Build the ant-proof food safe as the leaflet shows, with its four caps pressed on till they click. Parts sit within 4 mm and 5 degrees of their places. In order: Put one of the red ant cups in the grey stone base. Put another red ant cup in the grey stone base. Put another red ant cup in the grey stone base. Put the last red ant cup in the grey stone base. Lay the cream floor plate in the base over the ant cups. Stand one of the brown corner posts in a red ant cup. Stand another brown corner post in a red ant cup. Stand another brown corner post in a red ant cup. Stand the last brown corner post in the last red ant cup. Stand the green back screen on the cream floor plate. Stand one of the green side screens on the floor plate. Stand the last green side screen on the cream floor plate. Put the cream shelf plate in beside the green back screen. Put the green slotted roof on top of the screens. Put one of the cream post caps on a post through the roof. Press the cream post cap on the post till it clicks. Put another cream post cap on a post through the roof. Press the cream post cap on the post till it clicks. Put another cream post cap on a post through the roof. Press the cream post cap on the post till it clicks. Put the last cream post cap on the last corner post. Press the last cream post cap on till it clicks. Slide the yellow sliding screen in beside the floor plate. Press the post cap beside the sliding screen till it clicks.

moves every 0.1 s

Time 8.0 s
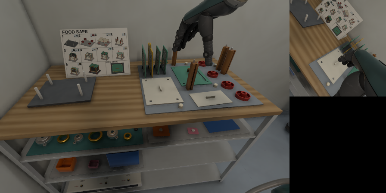C539 R528537339500600500450500587096t515488623i521606624m504606625r487607622l472604602e601518270 E470538

R499499499
E494510
E478535
E460565
E447586
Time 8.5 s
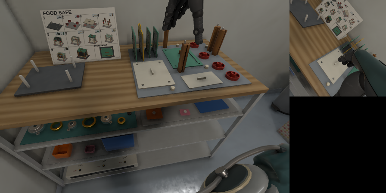C548 R518533343500600500442500582096t515488623i521606624m504606625r487607622l472604602e596514281 E465546

E447586
E461564
hold
hold
hold
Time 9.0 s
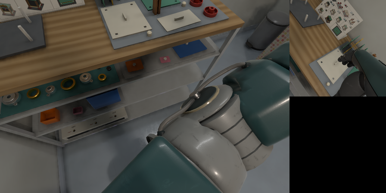C563 R498528348500600500430500571096t515488623i521606624m504606625r487607622l472604602e586509300 E455562

hold
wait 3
B504497498
B511490492
B520480485
B529471479
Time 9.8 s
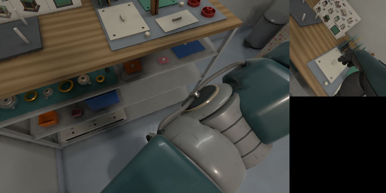C563 R498528349500600500429500571096t515488623i521606624m504606625r487607622l472604602e586509302 E455562

B537463475
B543458470
B547454467
B549452465
R499500498 B548452466
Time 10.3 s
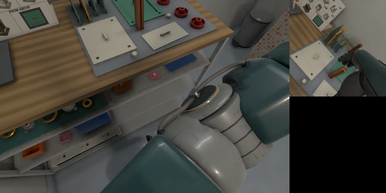C563 R498528349500600500429500571096t515488623i521606624m504606625r487607622l472604602e586509301 E455562

B546454467
B542458470
B537463474
B530471479
B522479484
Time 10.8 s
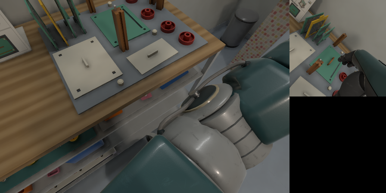C563 R498528348500600500429500571096t515488623i521606624m504606625r487607622l472604602e586509301 E455562

B512488491
hold
hold
hold
hold
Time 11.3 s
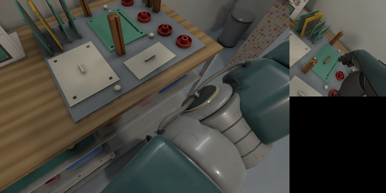C563 R498528348500600500429500571096t515488623i521606624m504606625r487607622l472604602e586509301 E455562

hold
hold
hold
hold
hold
